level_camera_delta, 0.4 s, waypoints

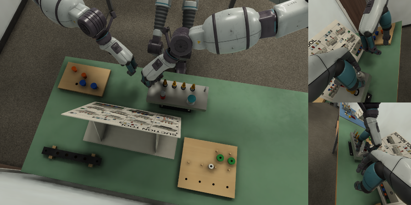R -157 872 515, 0 100 0, 73 0 -68, 32, tips 21 32 153, 34 84 155, 9 85 154. L -31 876 440, -1 100 0, 82 1 57, 15, tips 21 -32 153, 23 -84 155, 9 -52 90. Base. Camera 1772, -3 93 36, 100 3 0

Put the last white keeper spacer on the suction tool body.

R500500500500500500501t500500500i500500500 L503449496500500500499t500500500i500500500m500498503
